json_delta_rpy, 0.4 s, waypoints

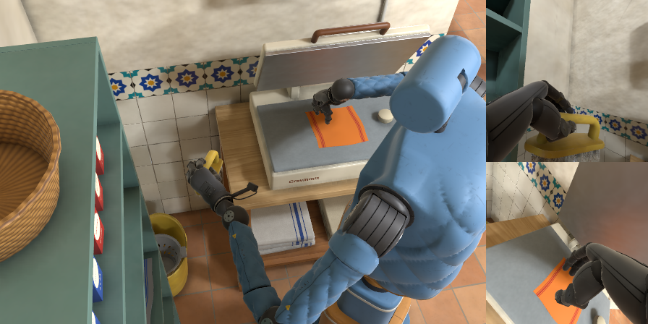R 422 -328 168, -12 -6 -99, 84 -53 -7, 40, tips 17 18 124, 26 75 125, 6 75 125, -15 75 121. L 543 179 306, 56 -65 -51, -79 -25 -55, 15, tips 17 -31 123, 25 -61 125, 6 -65 125, -13 -57 121. Camera -81 843 1431, 38 -51 -77, -82 -58 -1

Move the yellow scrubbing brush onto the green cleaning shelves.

{"right": {"position": {"x": -65.4, "y": -69.5, "z": -64.6}, "rotation": {"roll": 5.5, "pitch": -1.7, "yaw": -10.9}, "grip": 0.43, "thumb": {"thumb_x": 0.1, "thumb_y": -0.7, "thumb_z": 0.0}, "index": {"index_x": -0.2, "index_y": 0.3, "index_z": 0.1}, "middle": {"middle_x": 0.0, "middle_y": 0.1, "middle_z": 0.0}, "ring": {"ring_x": 0.0, "ring_y": 0.1, "ring_z": 0.0}}, "left": {"position": {"x": -32.1, "y": 108.2, "z": 55.8}, "rotation": {"roll": 0.2, "pitch": 0.2, "yaw": 12.0}, "grip": 0.00, "thumb": {"thumb_x": 3.7, "thumb_y": -24.0, "thumb_z": -8.7}, "index": {"index_x": -1.0, "index_y": 15.1, "index_z": -5.9}, "middle": {"middle_x": 0.0, "middle_y": 8.2, "middle_z": -3.1}, "ring": {"ring_x": -0.2, "ring_y": 0.1, "ring_z": 0.0}}}
